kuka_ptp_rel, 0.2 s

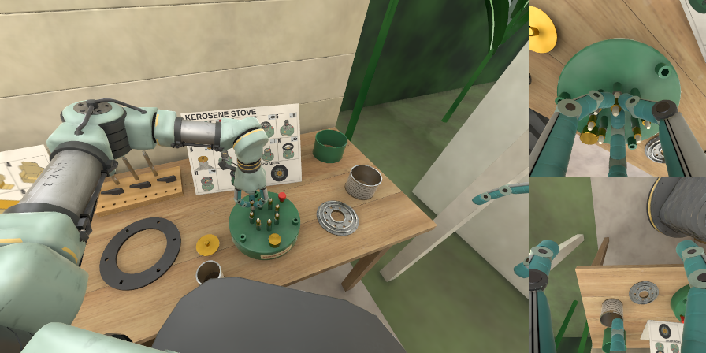R joints 113 75 -96 117 -123 127 88, 378 -401 298, 0 0 -100, 1 100 0, 142, tips 0 -82 147, 71 41 147, -71 41 147. L joints 89 31 -103 102 -121 93 57, 486 132 116, -1 0 -100, 97 22 -1, 8, tips 0 9 146, 11 -6 146, -12 -7 146. Torso joints 402. Base. Camera 105 14 638, 68 14 -72, 20 -98 0

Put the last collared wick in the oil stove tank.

L: PTP_REL {A1 -0.55, A2 -0.09, A3 -0.16, A4 -0.40, A5 -0.29, A6 -0.46, A7 0.00}
L: GRIP(0.0)
